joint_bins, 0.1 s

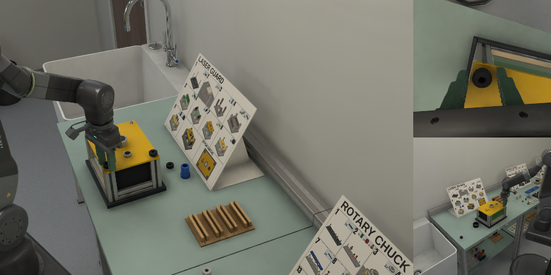R joints -14 15 107 0 58 -165, 409 19 1030, 0 0 -100, 2 100 0, 38. Torso joints 477. Base. Camera -224 -1004 1923, 59 58 -57, 69 -72 -1

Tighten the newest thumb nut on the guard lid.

128 128 128 128 128 128 0 128 128 128 128
